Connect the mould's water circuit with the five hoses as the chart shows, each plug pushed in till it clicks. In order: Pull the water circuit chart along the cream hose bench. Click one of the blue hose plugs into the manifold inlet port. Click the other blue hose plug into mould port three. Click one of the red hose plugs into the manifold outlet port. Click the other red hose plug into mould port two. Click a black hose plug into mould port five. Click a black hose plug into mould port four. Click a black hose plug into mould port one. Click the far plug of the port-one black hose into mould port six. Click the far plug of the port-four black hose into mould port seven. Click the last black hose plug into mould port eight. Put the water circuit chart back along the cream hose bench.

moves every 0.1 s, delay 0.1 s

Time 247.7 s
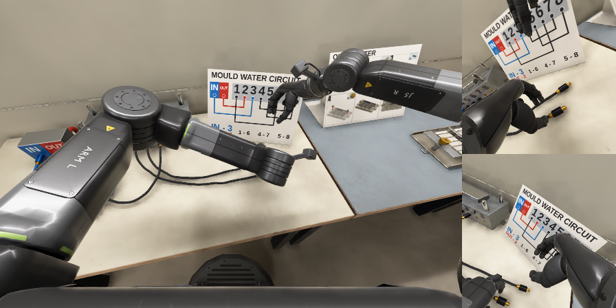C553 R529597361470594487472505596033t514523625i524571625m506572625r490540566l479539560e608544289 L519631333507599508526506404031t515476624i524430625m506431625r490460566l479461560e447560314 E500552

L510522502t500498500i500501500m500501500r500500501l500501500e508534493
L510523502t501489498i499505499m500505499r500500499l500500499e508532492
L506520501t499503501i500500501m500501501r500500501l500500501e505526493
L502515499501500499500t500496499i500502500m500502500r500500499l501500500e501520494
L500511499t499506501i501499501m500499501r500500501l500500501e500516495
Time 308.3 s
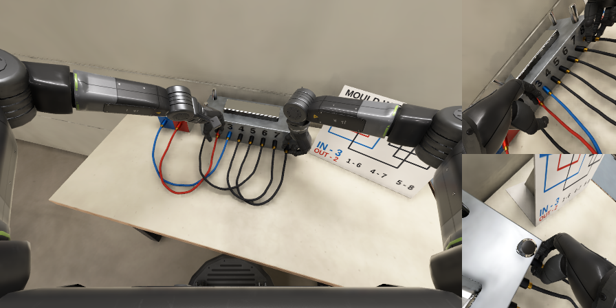C553 R548634358463591517589541478013t516533624i523560626m507561625r490543556l478542551e595560300 L479623363498600500445499417034t515478624i524429626m506429625r490460566l479461560e404538306 E500552

hold
R500497502
R500497503
R500497504
R500497504
R500497505
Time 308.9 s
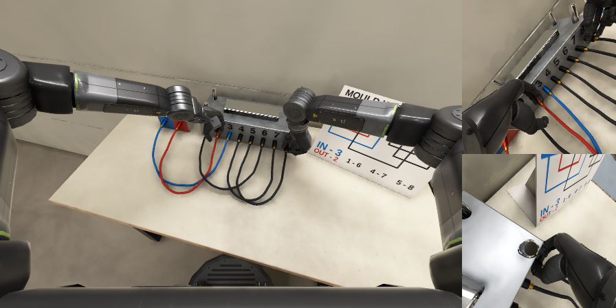C553 R548634359463591517589540477013t516533624i523560626m507561625r490543556l478542551e595560301 L479623363498600500445499417034t515478624i524429626m506429625r490460566l479461560e404538306 E500552

R501497506
Rt504523491
R500497504
R499497502
R499497501
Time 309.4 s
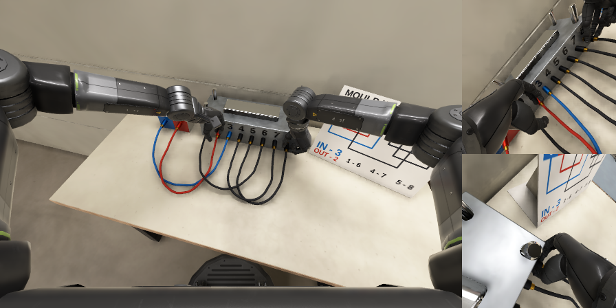C553 R548634360463591517589540477012t514533624i523560626m507561625r490543556l478542551e594560301 L479623363498600500445499417034t515478624i524429626m506429625r490460566l479461560e404538306 E500552

hold
hold
R500497501
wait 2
Rt502512497i499493498m499494498
Rt499500500i500499500m500499500
Rt500499500i500501500m500501500
Rt500499500i500502500m500502500
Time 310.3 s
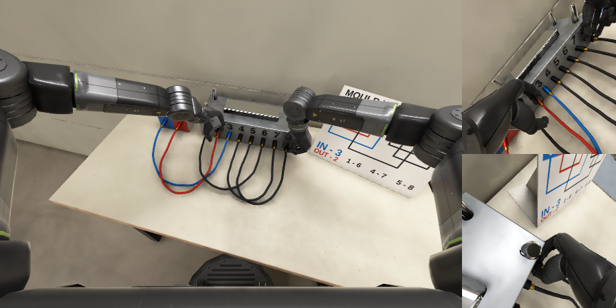C553 R548634359463591517589540477015t514531625i523561626m507562625r490543556l478542551e594560301 L479623363498600500445499417034t515478624i524429626m506429625r490460566l479461560e404538306 E500552

R499498500t501498499i500502499m500502499
hold
hold
hold
R499499498500501499500t500497500i500504500m500504500r500500503l500499503
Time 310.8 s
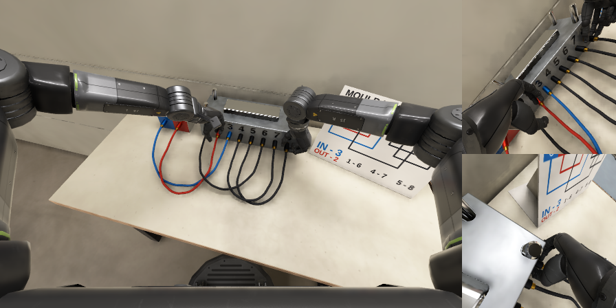C553 R548634360463591518589541478020t515529624i523564625m507564625r490543556l478542551e594560301 L479623363498600500445499417034t515478624i524429626m506429625r490460566l479461560e404538306 E500552

R499499496499503498500r500499504
R497499493497508497500i500503500r500498507l501498506
R496498490495512496500t500499501m500500501l500499504
R494499487493515495500r500500503l500500503
R494499486493516494500i501500500r500500502l500500502
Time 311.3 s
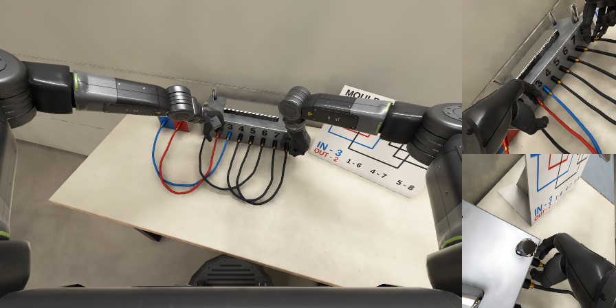C553 R548634357469593518587535465026t515526624i523568625m507568625r490541563l478539557e592560302 L479623363498600500445499417034t515478624i524429626m506429625r490460566l479461560e404538306 E500552

R495499488494514494500r500500502
R497499492496509496500
Rr500500502l501500501
R500499498499501500500l501500501
R500499499
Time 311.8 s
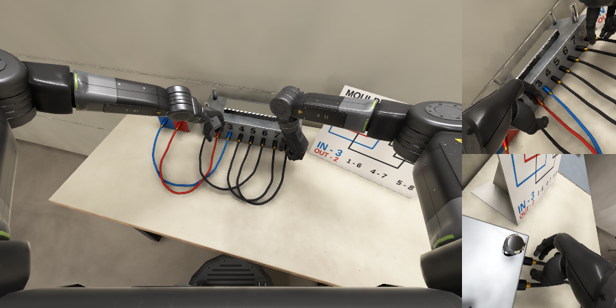C553 R547634353478596515582526448026t515526625i524568625m507567626r490541566l478539559e587561305 L479623363498600500445499417034t515478624i524429626m506429625r490460566l479461560e404538306 E500552

Rt500506500i500495500m499494500
hold
Rt500506500i500495500m500494500
Rt500505500i500495500m500494499
Rt500505500i500495500m500493499
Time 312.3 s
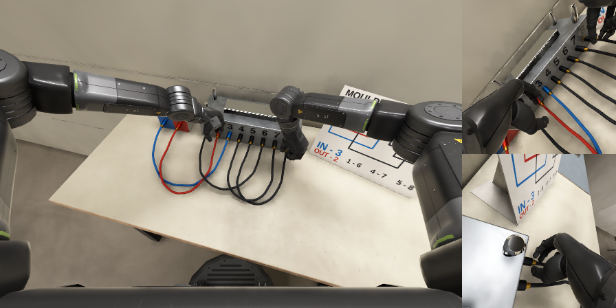C553 R547634353478596514581526448015t515532625i524562625m506562626r490541566l479539559e587561305 L479623363498600500445499417034t515478624i524429626m506429625r490460566l479461560e404538306 E500552

Rt500505500i500495500m500493499
Rt500501499i500495500m500493499
Rt500500499i500495500m500498499
Ri500494500
hold
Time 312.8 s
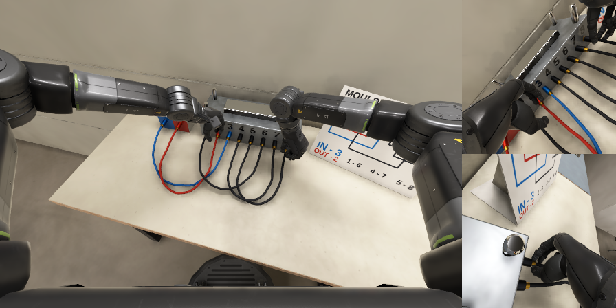C553 R547634353478596514581526448009t515533625i524555626m507559627r490541566l479539559e587561305 L479623363498600500445499417034t515478624i524429626m506429625r490460566l479461560e404538306 E500552

Rt502517495i498492497m499489496r500500499l500500499
R500498502t504532486i496485492m499482491r500500497l500500497
R500498504t506543477i494480489m498477487
R501497506r500500497
R503497509r500500497l501501498
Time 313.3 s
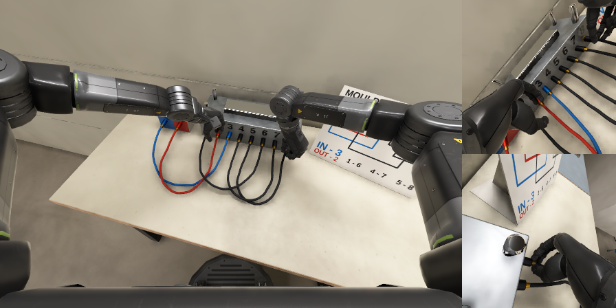C553 R547634353478597514582526448004t515536624i525554625m508557626r490541563l479539557e587561306 L479623363498600500445500417034t515478624i524429626m506429625r490460566l479461560e404538306 E500552

R503497510t506541477i494479489m497477487l501501498
R503498510r500500497l501501498
R501499508i494478489l500500498
R501500507r500501497l500500498
R502502507
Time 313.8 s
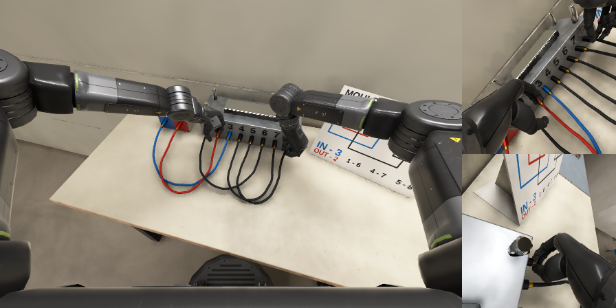C553 R547634355478597513582526448004t514537624i524555626m506557626r490541560l479540554e585561307 L479623363499600500445500417034t515478624i524429626m506429625r490460566l479461560e404538307 E500552

R503503507r500501497l500501498
R504502507
hold
R504500507r500501499l500501499
R504499507
R503498507
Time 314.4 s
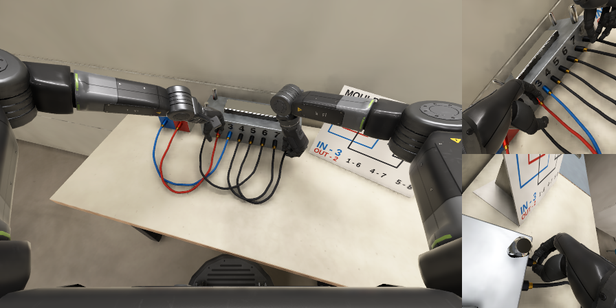C553 R547634355478597513582526448004t514537624i525554626m506557626r490542556l478542551e586561307 L479623363499600501445500417034t515478624i524429626m506429625r490460566l479461560e405538307 E500552

R502499507
R501500506
R500501503
R499500499
R499499497
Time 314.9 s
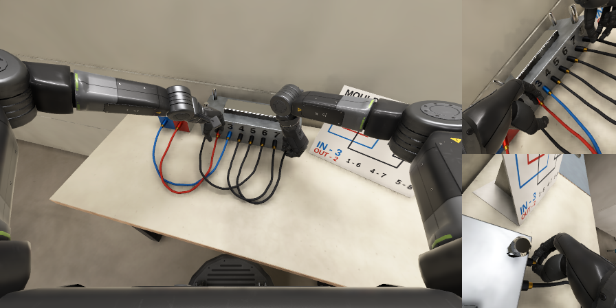C553 R547634355478597514582526448004t515537624i525554626m507557626r490542556l478542551e586561306 L479623363499600500445500417034t515478624i524429626m506429625r490460566l479461560e404538307 E500552

hold
R499499498t505538480i494481491m498479488l500499501
Rt503522491i497491496m499488494r500499502l501498503
Rt501503499i498502499m499500498r500498505l501498506
Rt500496500i499507500m500504499r500498509
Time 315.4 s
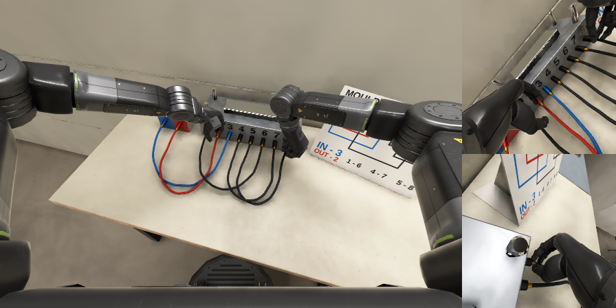C553 R547634354478596515581526448005t515536624i525554626m507558626r490542557l478541552e587561305 L479623363498600500445499417034t515478624i524429626m506429625r490460566l479461560e404538306 E500552

Rt500496500i499507500l500499503
Rt501496500i499506500m500502499l500500502
Ri500502500r500500502l500500502
Rt500500501
Rt500495500i500505500m500505500l500500502
Rt500494500m500505500
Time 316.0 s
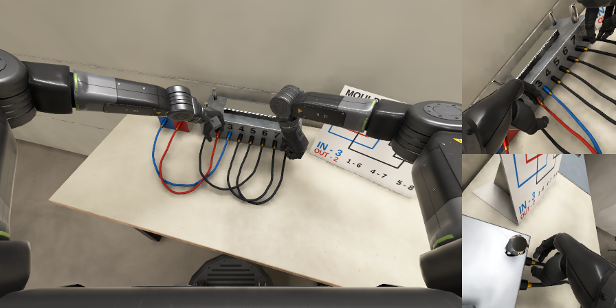C553 R547634353478596515581526448016t515531624i524562625m506562625r490540566l478540558e587561305 L479623363498600500445499417034t515478624i524429626m506429625r490460566l479461560e404538306 E500552

Rt500495500
Rl501499500
hold
hold
R500497499
R500494499
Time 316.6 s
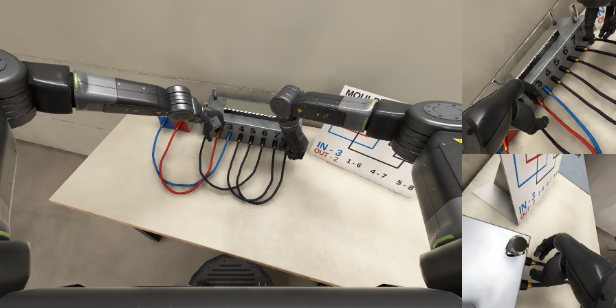C553 R547634353478596515581526448026t515526625i523567625m506567625r490540566l479539559e587561305 L479623363498600500445499417034t515478624i524429626m506429625r490460566l479461560e404538306 E500552

R500487500
R500478501
R501478501
R501487500
hold
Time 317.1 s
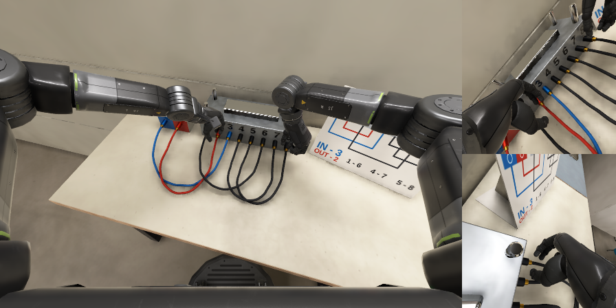C553 R547627354478596515581526448026t515526625i523567625m506567625r490540566l479539559e587558305 L479623363498600500445499417034t515478624i524429626m506429625r490460566l479461560e404538306 E500552

hold
R499494497t500499500i500501500m500501500 L493498494500499500500
R498488493t500498500i500503500m500503500 L485496488500497500500
R501479489501498500500t500497500 L472492479500495500500
R506472487502494501500e517483491 L462490471500493500500
R515468486503489502500t500496500i500503500m500503500 L455489465500491500500
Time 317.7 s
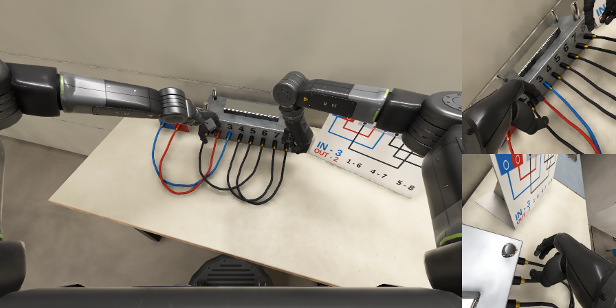C553 R547623352478596515582526449030t515524625i523570625m507570625r490540566l479539559e589555304 L473622358498600500448499415034t515478624i524429626m506429625r490460566l479461560e398537302 E500552

R523468485504486503500t500498500i500502500 L453489463500490500500
R528469486505483503500t500495500i500505500m500505500 L454489463500491500500
R530469487506482504500t500498500i500502500m500502500 L453489464499491500500e456508454
R530470487506481504500t500495500i500505500m500505500 L452491464499491500500
R530470488505481503500t500498500i500502500m500502500 L451494465499491501500
